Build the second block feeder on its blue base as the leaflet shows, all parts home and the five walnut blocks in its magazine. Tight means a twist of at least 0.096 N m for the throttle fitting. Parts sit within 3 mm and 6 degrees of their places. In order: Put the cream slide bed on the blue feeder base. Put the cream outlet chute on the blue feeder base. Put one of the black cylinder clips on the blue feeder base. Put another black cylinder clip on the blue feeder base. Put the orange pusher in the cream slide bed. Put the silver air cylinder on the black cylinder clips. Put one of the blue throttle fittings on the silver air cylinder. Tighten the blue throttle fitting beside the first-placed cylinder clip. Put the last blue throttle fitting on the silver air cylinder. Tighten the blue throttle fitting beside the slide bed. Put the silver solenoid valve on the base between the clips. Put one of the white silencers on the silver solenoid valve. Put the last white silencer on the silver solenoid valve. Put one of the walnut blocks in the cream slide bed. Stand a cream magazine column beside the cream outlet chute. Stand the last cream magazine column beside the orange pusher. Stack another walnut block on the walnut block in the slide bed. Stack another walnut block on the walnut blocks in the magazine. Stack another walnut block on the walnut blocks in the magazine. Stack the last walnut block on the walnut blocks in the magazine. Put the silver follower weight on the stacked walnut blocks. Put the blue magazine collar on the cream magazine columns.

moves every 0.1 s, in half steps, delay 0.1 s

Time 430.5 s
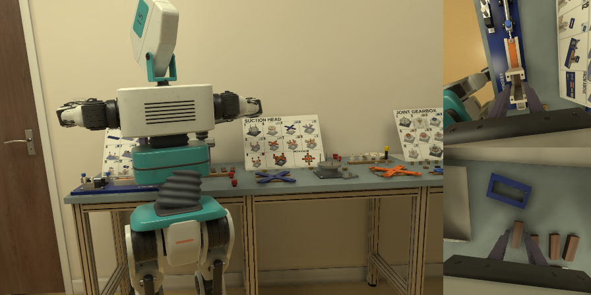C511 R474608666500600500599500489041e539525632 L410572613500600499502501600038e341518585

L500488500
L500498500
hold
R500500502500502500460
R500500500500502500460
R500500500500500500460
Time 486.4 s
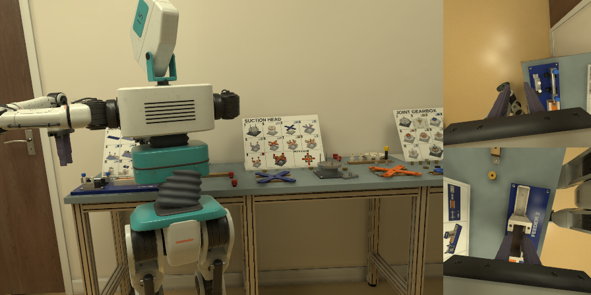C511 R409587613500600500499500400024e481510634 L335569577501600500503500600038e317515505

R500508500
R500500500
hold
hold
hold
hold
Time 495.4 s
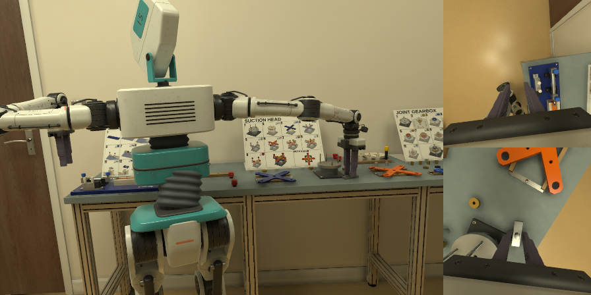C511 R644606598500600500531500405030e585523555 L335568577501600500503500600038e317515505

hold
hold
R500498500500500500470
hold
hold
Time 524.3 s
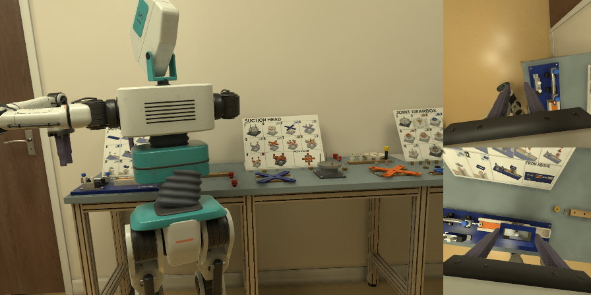C511 R410576613500599515600501498095e479510633 L335569577501600500503500600038e317515505

hold
hold
hold
hold
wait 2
R500486500498500500500
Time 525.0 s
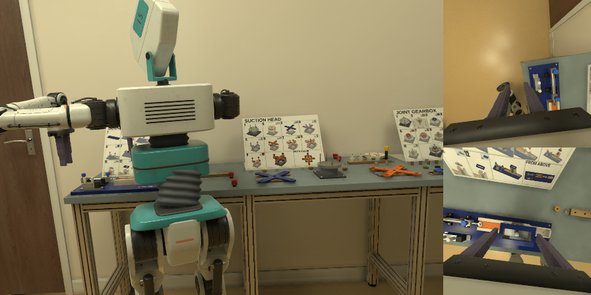C511 R410576613500599514600501498106e478510633 L335569577501600500503500600038e317515505

R500474500494500500500
R500478502490500500500
R500488502486500500468
R500496502484500500500
R500500500484500500500
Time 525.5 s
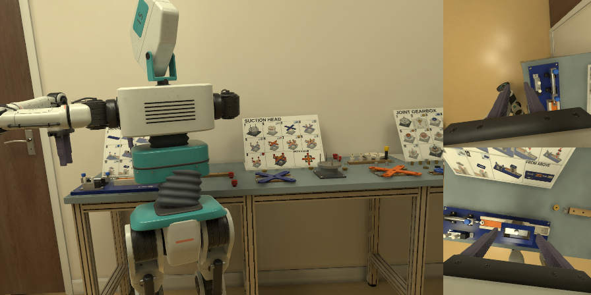C511 R410572613499600506600501498106e481510634 L335569577501600500503500600038e317515505

R500504498
R500504500
hold
R500502500
hold
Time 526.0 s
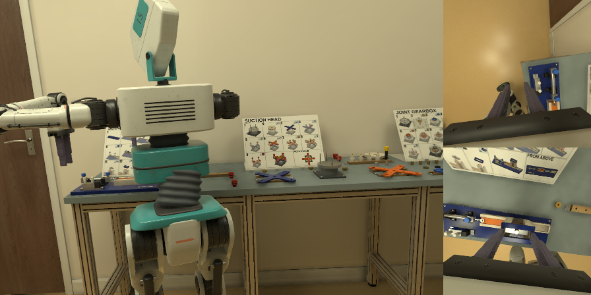C511 R410572613499600500600501498074e481511634 L335569577501600500503500600038e317515505

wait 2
R500502500
R500506500
R500510500
R502510500
R502508500
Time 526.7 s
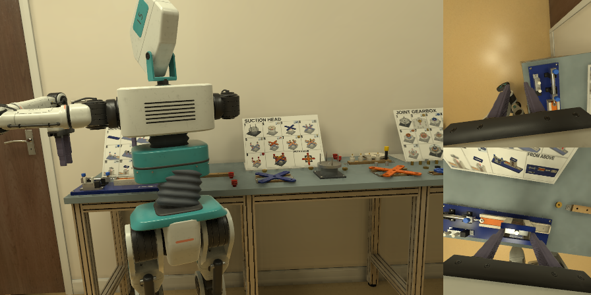C511 R410573613499600500600501498074e482512634 L335569577501600500503500600038e317515505

R500512500
R500516500
R500518500
R500522500
R502524500
R500528500
hold
R500532500
hold
R500534500
R500536500
R500538500
R500540500
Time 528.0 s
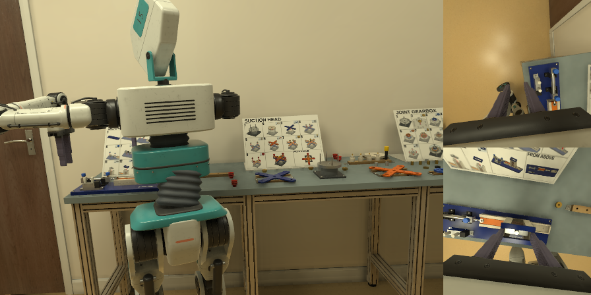C511 R410574613500600500600500498074e481512634 L335568577501600500503500600038e317514505

R500502502
hold
hold
R500502498500500500500
hold
hold
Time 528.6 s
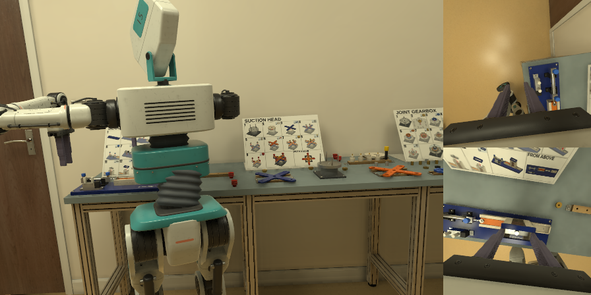C511 R409573613500600500600500498073e481512634 L335568577501600500503500600038e317515505

R502482498 L500502500500500500540
R504462494504500500540 L500502500500500500540
R506446478510498500540 L500502500500500500540
R505440458516494500540 L500500500500500500540
R505440448522492502540e476426476 L500500498500500500540
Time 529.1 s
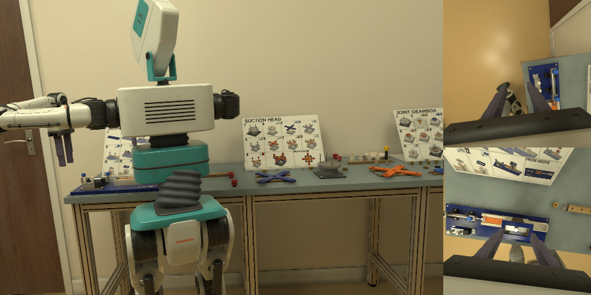C511 R410565610500600505600500500074e479505632 L335569577501600500503500600076e317515505

R507444446522492502540e475418470 L500500498500500500540
R507456454518494500525 L500502500500500500536
R503468466512494500500e481452472
R502480480508496500500e492458478
R502490488504498500500e496470484 L500498500
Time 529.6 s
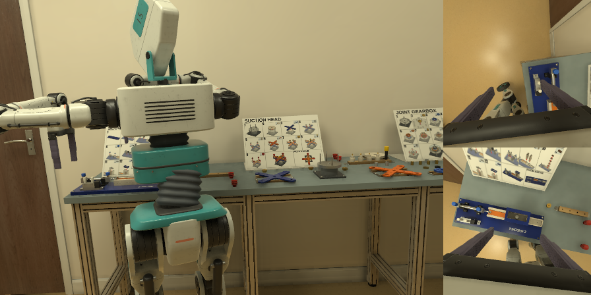C511 R412552598498597523600501506128e474488625 L335569577501600500503500600128e317515505

R502496494
hold
R500500500500500500500
hold
hold
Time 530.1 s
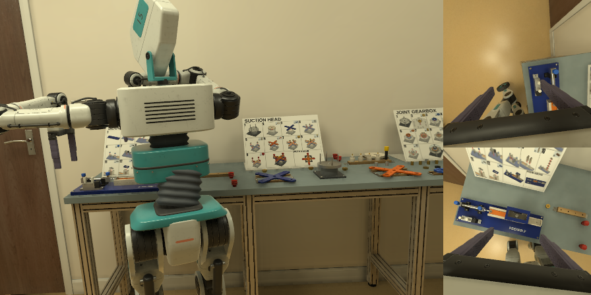C511 R412551596498597524600501507128e474486624 L335569577501600500503500600128e317514505

hold
hold
hold
hold
hold
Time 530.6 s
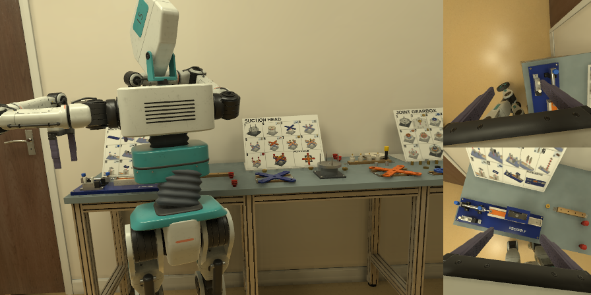C511 R412551596498597524600501507128e474486624 L335569577501600500503500600128e317514505

hold
hold
hold
hold
hold
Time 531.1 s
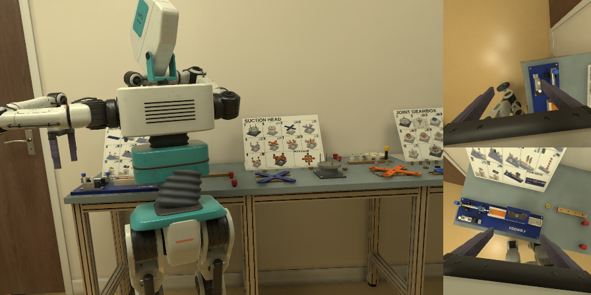C511 R412551596498597524600501507128e474486624 L335569577501600500503500600128e317514505

done
